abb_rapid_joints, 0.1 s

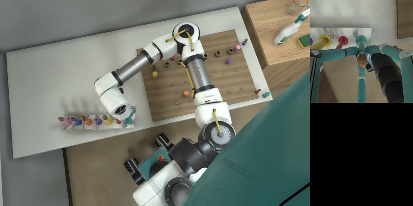R joints 87 31 -94 119 -95 88 65, 344 -24 127, -2 -2 -100, -91 -40 3, 14, tips 0 -13 198, 13 8 198, -10 7 198. Torso joints 382. Base. Camera 91 1 1212, 20 -16 -97, -62 -79 0
MoveAbsJ [87.2,30.6,-94.2,119.0,-95.1,87.6,64.9], vmax, fine, tool0;
g_MoveTo 13.7;
Set_thumb [0.0,-12.6,198.0];
Set_index [13.0,7.6,198.1];
Set_middle [-9.9,6.9,198.0];
Set_torso [381.8];
Set_base [0.0,0.0,0.0];

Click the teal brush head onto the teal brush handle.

MoveAbsJ [86.9,30.7,-94.4,118.9,-95.6,87.3,64.8], vmax, fine, tool0;
g_MoveTo 13.9;
Set_thumb [2.0,3.4,192.1];
Set_index [-18.1,-9.3,182.2];
Set_middle [16.0,-3.2,187.0];
Set_base [0.0,-0.1,0.0];
